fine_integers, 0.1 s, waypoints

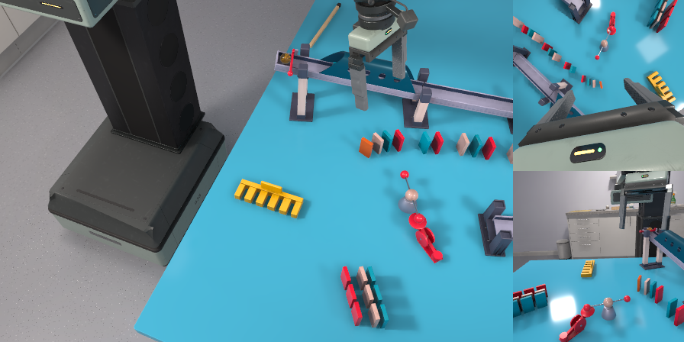R 63 840 225, 10 23 -97, 92 -40 0, 110. Camera 772 903 904, -52 -26 -81, -38 92 -5
6289,83962,22502,-24911,-16400,-3243,11000

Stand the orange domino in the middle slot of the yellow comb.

6279,83962,20319,-24997,-16239,-3204,11000
